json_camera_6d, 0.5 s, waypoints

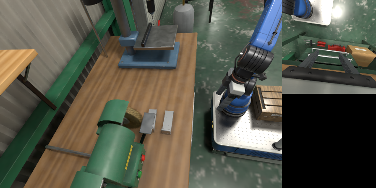R 395 32 809, -7 58 82, -24 78 -57, 88. Camera 895, -20 -61 -77
{"arm": {"position": [0.395, 0.032, 0.809], "rotation": [0.968, 0.234, -0.087, -0.241, 0.784, -0.572], "gripper": 0.088}}

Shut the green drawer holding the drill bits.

{"arm": {"position": [0.395, 0.032, 0.809], "rotation": [0.969, 0.233, -0.085, -0.239, 0.786, -0.570], "gripper": 0.091}}
